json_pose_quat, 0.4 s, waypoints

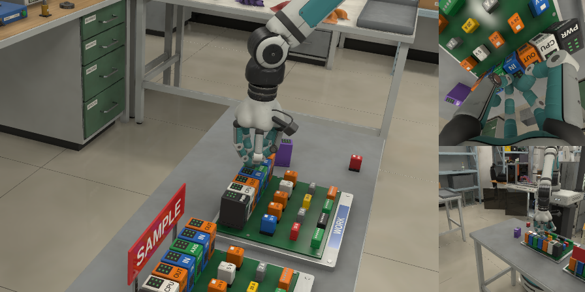R 537 268 102, 0 0 -100, 100 0 0, 1, tips 0 -7 147, 26 -9 109, 5 6 147, -10 4 146, -25 -8 108. Base. Camera 301 1332 685, 25 -85 -46, -94 -32 8
{"arm": {"position": [0.537, 0.268, 0.102], "rotation": [0.001, 0.707, 0.707, 0.000], "gripper": 0.001, "thumb": [0.000, -0.007, 0.147], "index": [0.026, -0.009, 0.109], "middle": [0.005, 0.006, 0.147], "ring": [-0.010, 0.004, 0.146], "little": [-0.025, -0.008, 0.108]}, "base": [0.000, 0.000, 0.000]}

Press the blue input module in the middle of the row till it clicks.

{"arm": {"position": [0.538, 0.282, 0.087], "gripper": 0.000, "middle": [0.005, 0.005, 0.146], "ring": [-0.009, 0.004, 0.146], "little": [-0.026, -0.008, 0.109]}}
